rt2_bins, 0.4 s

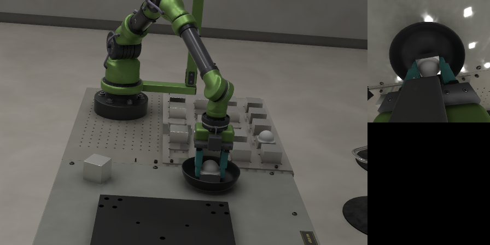R 433 254 22, 0 0 -100, 0 -100 0, 50. Camera 1815 90 733, -92 6 -39, 3 100 8

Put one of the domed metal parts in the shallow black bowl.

0 128 128 128 128 128 128 69
